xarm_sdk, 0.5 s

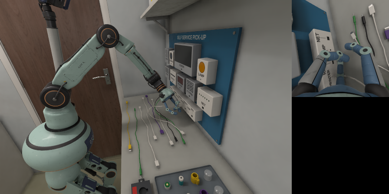R 585 -37 124, 41 -61 -68, -37 57 -73, 23, tips 0 16 121, 18 11 147, -18 11 147. Base. Camera 319 -678 539, 12 90 -42, 98 -17 -9
arm.set_servo_cartesian([585.0, -36.8, 124.4, -132.8, 0.5, -146.9])
arm.set_gripper_position(139)
arm.move_thumb(0.0, 16.2, 121.0)
arm.move_index(18.5, 10.8, 146.9)
arm.move_middle(-18.5, 10.5, 146.8)
base.move(0.0, 0.0, 0.0)

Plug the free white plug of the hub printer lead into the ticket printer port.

arm.set_servo_cartesian([589.6, -95.6, 52.2, -132.0, -0.1, -156.0])
arm.set_gripper_position(138)
arm.move_thumb(0.0, 16.3, 124.0)
arm.move_index(18.4, 10.7, 147.0)
arm.move_middle(-18.6, 10.1, 146.1)
base.move(0.2, 0.0, 0.0)
